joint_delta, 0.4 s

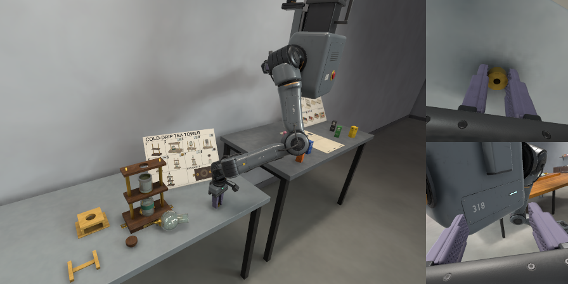R joints 53 71 -58 131 -30 78 -120, 227 -136 625, -71 70 10, 70 71 4, 81. L joints -28 7 39 88 -49 -60 12, 155 469 17, 0 -1 -100, -1 100 -1, 26. Torso joints 549. Base. Camera -353 1162 757, 57 -70 -42, -76 -65 5

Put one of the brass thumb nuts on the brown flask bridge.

R501499500499500500500500 L521472567555398440566474 B500500500
